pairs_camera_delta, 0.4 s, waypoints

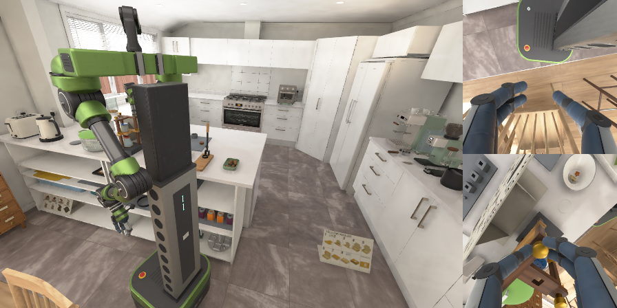R -831 -344 1649, -4 90 44, 52 39 -76, 16, tips 0 -19 144, 12 13 145, -12 17 146. L -561 409 1017, -4 90 43, 86 25 -44, 40, tips 0 29 145, 12 -28 146, -12 -28 146. Base. Camera 1675, 4 -90 -44

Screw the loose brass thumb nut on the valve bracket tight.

R: position x=-1 y=+4 z=+2 rotation rx=-1.4 ry=+23.7 rz=+11.4 grip=-16 thumb thumb_x=+0 thumb_y=+25 thumb_z=-12 index index_x=+0 index_y=-16 index_z=-8 middle middle_x=+0 middle_y=-25 middle_z=-11 | L: position x=+0 y=+0 z=+0 rotation rx=+0.1 ry=+0.0 rz=+0.0 grip=+1 thumb thumb_x=+0 thumb_y=+0 thumb_z=+0 index index_x=+0 index_y=+1 index_z=+0 middle middle_x=+0 middle_y=+1 middle_z=+0 | base forward=+0 left=+0 turn_left=+0.0
